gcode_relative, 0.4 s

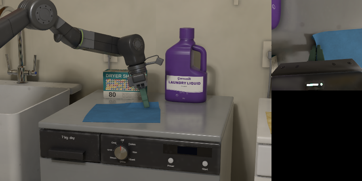R 580 590 865, 24 2 -97, 22 -97 3, 3. Camera 984 -994 1248, -27 94 -20, 96 27 0

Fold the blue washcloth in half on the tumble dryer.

G91 G1 X-5.4 Y-3.9 Z13.0 A7.7 B2.0 C0.1 S2.7
